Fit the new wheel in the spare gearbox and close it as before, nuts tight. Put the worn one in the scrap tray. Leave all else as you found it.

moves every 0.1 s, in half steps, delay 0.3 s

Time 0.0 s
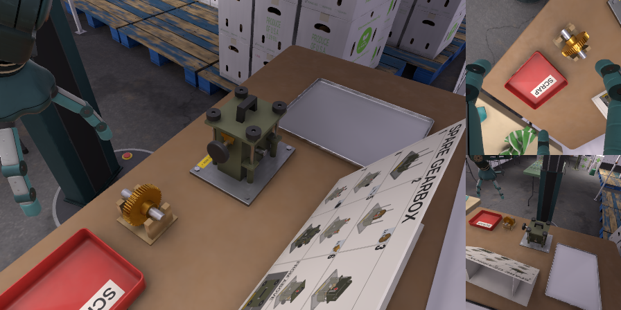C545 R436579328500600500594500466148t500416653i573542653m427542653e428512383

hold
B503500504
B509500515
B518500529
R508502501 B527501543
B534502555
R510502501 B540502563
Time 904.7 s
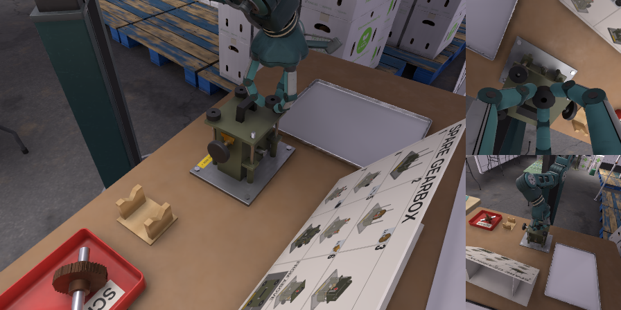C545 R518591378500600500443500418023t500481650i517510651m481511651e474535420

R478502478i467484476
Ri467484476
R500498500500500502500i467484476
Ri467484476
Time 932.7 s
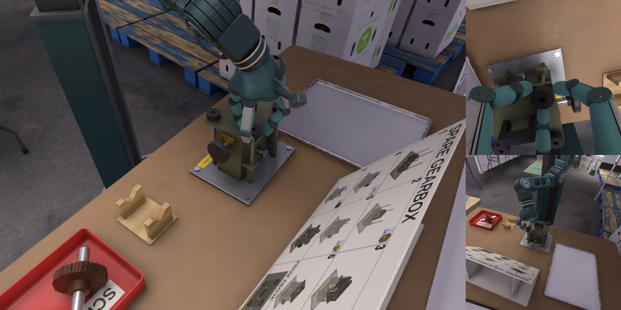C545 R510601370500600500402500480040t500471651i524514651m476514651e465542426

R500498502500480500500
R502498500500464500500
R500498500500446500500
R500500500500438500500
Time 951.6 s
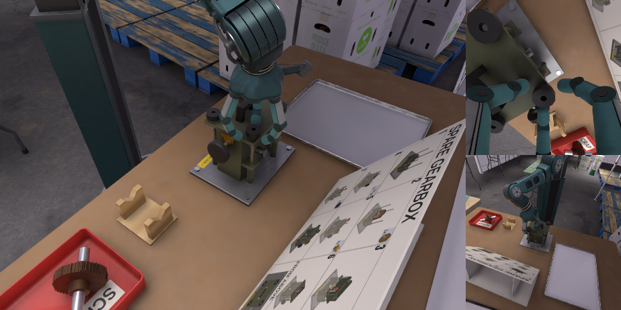C545 R510601370500600500481500402044t500470652i526515652m474515652e477523408

Rt500510495i487492493m513493493
Rt500519490i476486485m523487485
Rt500522489i474485483m525485484
Rt500516492i480488488m519489489
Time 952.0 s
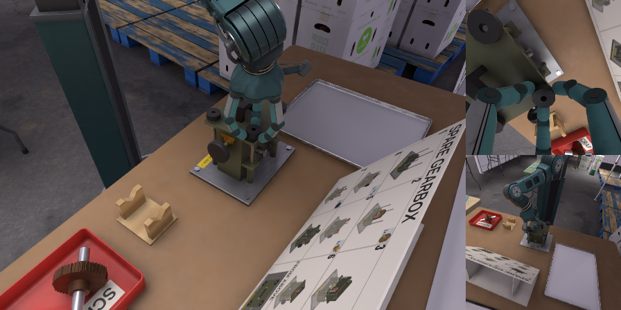C545 R511601370500600500481500402027t500478652i519511652m482511651e477523408

R500498498500510500500
R500498498500526500500
R498498498498538500500t500515493
R498498498498544498500t500518491i477487486m522487487
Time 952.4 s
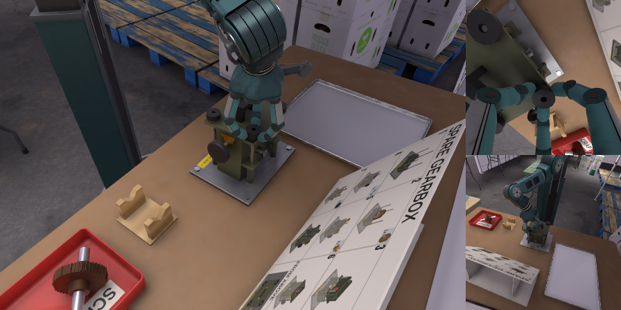C545 R511601370500600500479500402025t500479651i518510651m482510651e477523408

R500498498500546498500t500520489i475485483m525485484
R500498498500548500500t500523487i472483480m527484481
R498498498500550500500t500520489i475485483m525485484
R498498498500552500500t500516492i479488488m521488488
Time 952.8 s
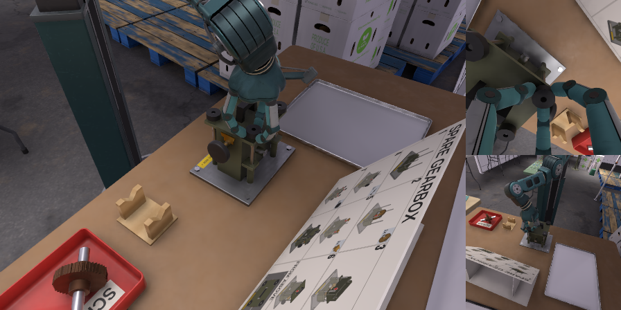C545 R511601370500600500449500414024t500479651i518510651m482510651e473530413

R498498498498554500500t500518490i477486485m523486485
R498498498498554498500t500521489i474484482m526484482
R498498498500558498500t500522488i472484481m528484481
R498498500500562500500
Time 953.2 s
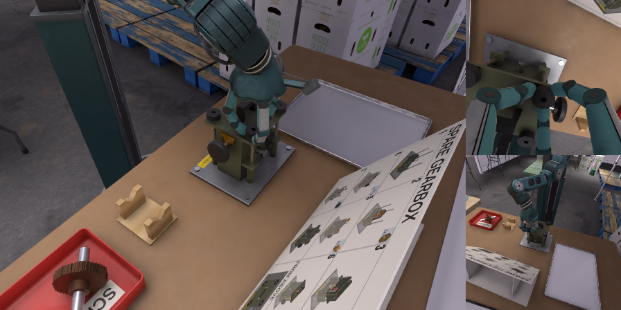C545 R511601370499600500420500440024t500479651i518510651m482510651e469536419

R498498500498550500500
R498498500498524500500
hold
hold
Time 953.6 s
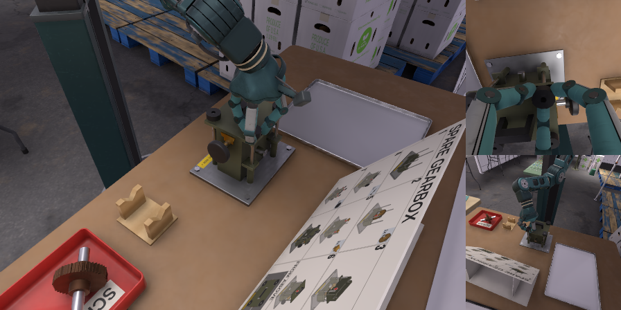C545 R511601370500600500403500478024t500480651i517510651m482510651e465542426

R498498502t500517492i479487487m522487487
Rt500506498i492495497m508495497
Rt500499500i501500500m499500500
Rt500499500
Rt500499499i501501499m499501499
R500500500t500499499i501501499m498501499
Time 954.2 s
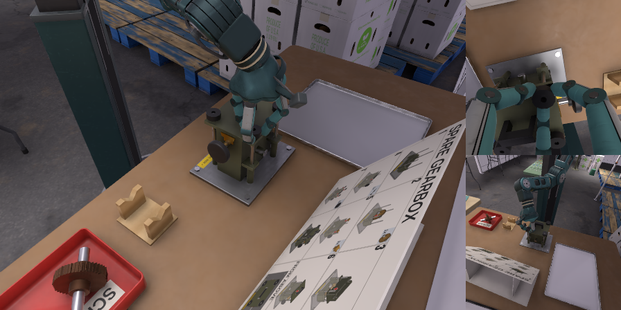C545 R511601370500600500402500480025t500479651i518510652m482510651e465542426

Rt500495500i505503500m495503500
Rt500492501i507504501m494504501
hold
Rm496502501
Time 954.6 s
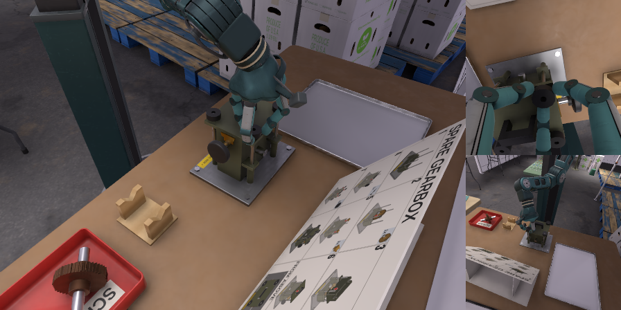C545 R511601370500600500402500480032t500476651i521512651m479512651e465542426

R500500500500498500500
R500500500500486500500
R500500500500472500500
R500500498500454500500
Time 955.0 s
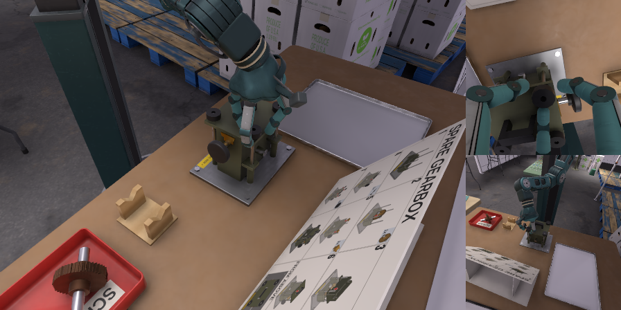C545 R511601370500600500402500480045t500469652i527515652m474515652e465542426

R500500500500442500500
R500498500500438500500
R500500500502440500500
R500498500502442500500
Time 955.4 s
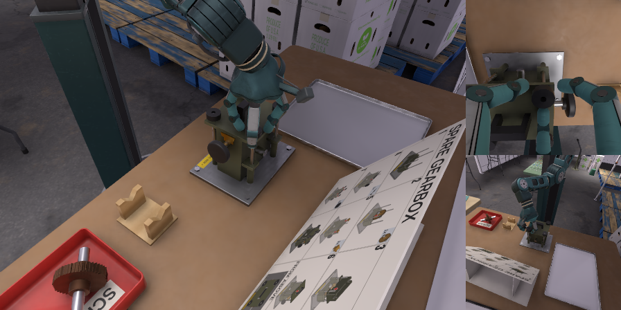C545 R510601370500600499414500449045t500469652i527515652m473515652e467538421

R500498500500446500500
R502498500500448500500
R502500500500450502500
R500500500500450502500
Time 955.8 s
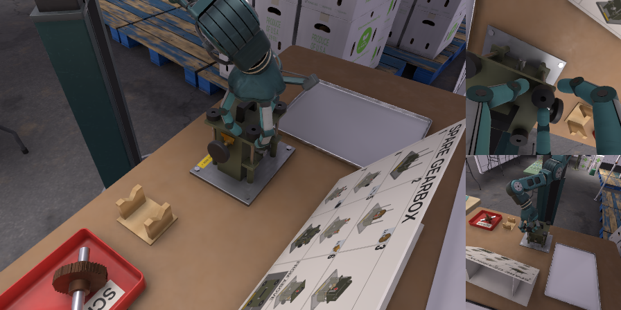C545 R510601370500600500444500417045t500469652i527515652m473515652e472531414

R500500500500456500500
R500498500500474500500
hold
R500500502
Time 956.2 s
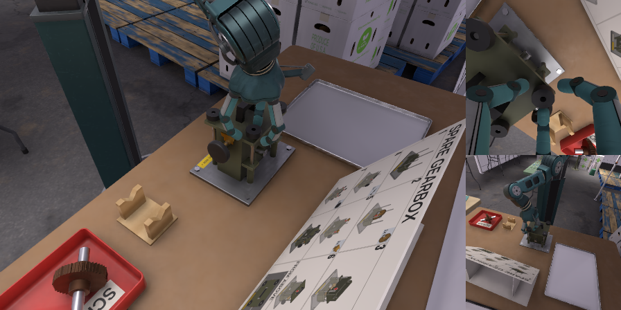C545 R511601370500600500478500402045t500469652i527515652m473515652e477524409

R500500502500500500500
hold
Rt500502500i498499500m501499500
Rt500507500i493496500m506496500
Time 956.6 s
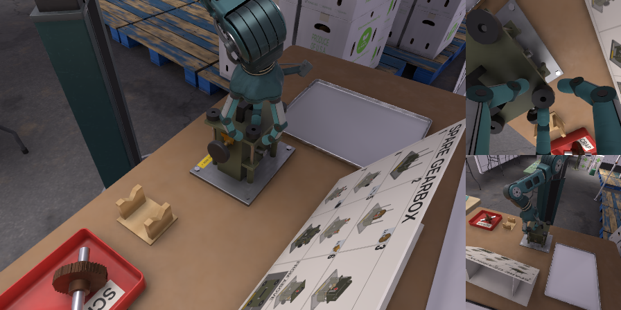C545 R511601370500600500482500402045t500469652i527515652m473515652e478523408

Rt500511500i490494500m509495500
Rt500511500i491495500m509495500
Rt500505498i493496497m507496497
Rt500513494i482490490m518490490
Rt500522488i472484481m528484481
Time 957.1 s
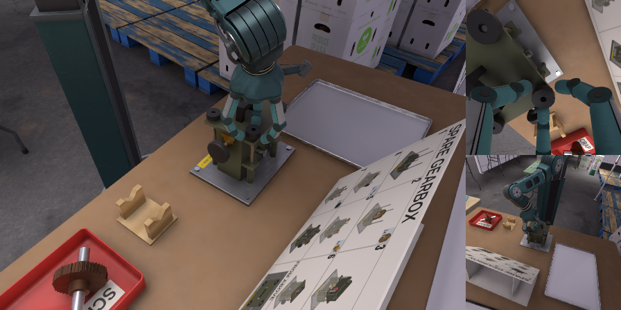C545 R511601370500600500482500402030t500477652i520512652m479512652e477523408

Rt500523487i470483479m530483480
R500498500500504500500t500523487
R500498500500518500500
R500498502500534500500
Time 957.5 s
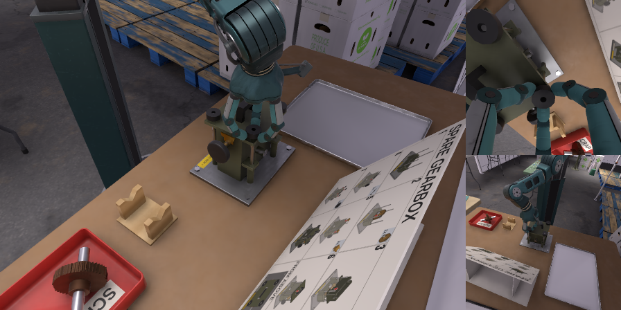C545 R511601370500600500482500402024t500480651i517510651m482510651e477523408

R500498502500542500500t500521489i474485483m526485483
R500498502500544500500t500515492i480488488m520488488
R500498502500546500500t500517492i479487487m521488488
R502498502500548498500t500519490i476486484m524486485
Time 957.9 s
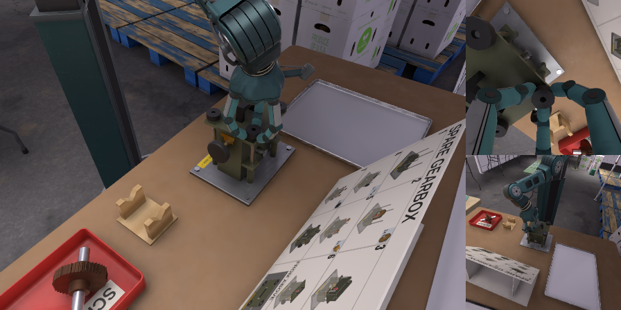C545 R511601370500600500465500406024t500480651i517510651m482510651e475527411

R502498502500550498500t500522488i473484481m527484482
R502498502498552500500t500523487i472483480m529483480
R502498500498554500500m528483480
R502498500500556500500
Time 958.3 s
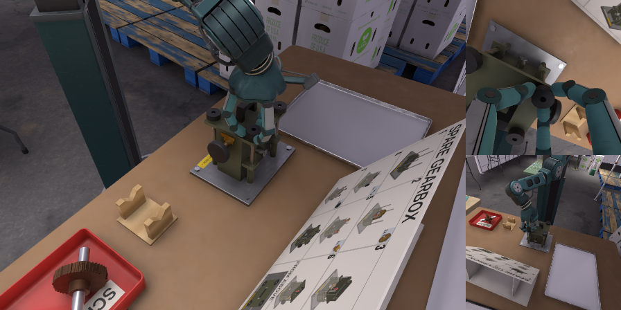C545 R511601370500600500434500425024t500479651i517510651m482510651e470534416

R502498500500560498500
R502498502498558498500
R500496500498538500500
hold
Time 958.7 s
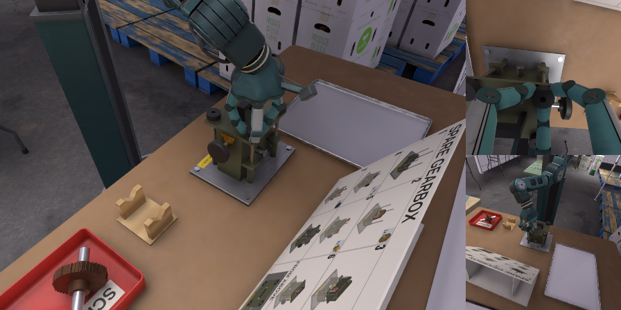C545 R510601370499600501409500459024t500480651i517510651m482510651e466540423

hold
Rt500517491i478486486m522487486
Rt500513494i484490491m516490491
Rt500504498i494496497m506496497
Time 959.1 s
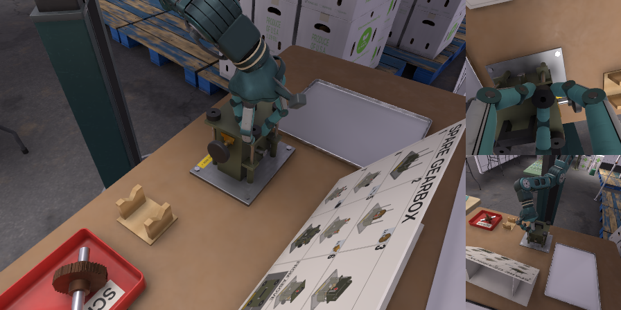C545 R510601370500600500402500480024t500480651i517510651m482510651e465542426

Rt500499500i501500500m499500500
R502498500
Rt500499500i501501500m499501500
Rt500498500i501501500m499500500
Rt500494500i506503500m496502500
Rt500493501i507504500m494504500
Rt500494501
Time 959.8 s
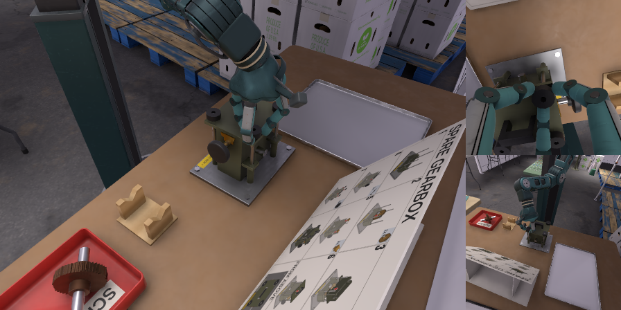C545 R511601370500600500402500480030t500477651i520511652m479512652e465542426

hold
R498500502500498500500
R498500502500486500500t500499500
R500500500500472500500
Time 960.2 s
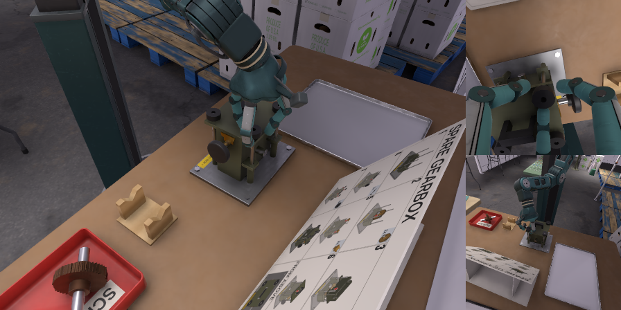C545 R511601370500600500402500480044t500470652i526515652m473515652e465542426

R502500498500454500500
R500500500502442500500
R500500500502438500500
R500500500500440500500
